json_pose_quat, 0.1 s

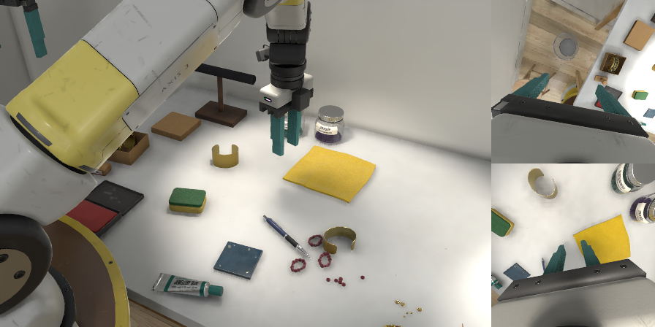R 696 -212 861, 3 -1 -100, 97 -26 3, 37. L 540 351 1023, 0 0 -100, 17 -99 0, 110. Camera -65 -533 1402, 71 39 -58, 48 -88 0
{"right": {"position": [0.696, -0.212, 0.861], "rotation": [0.014, 0.793, 0.609, 0.009], "gripper": 0.037}, "left": {"position": [0.540, 0.351, 1.023], "rotation": [0.002, 0.996, 0.084, -0.002], "gripper": 0.110}}

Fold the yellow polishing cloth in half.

{"right": {"position": [0.701, -0.236, 0.853], "rotation": [0.014, 0.774, 0.632, 0.014]}}
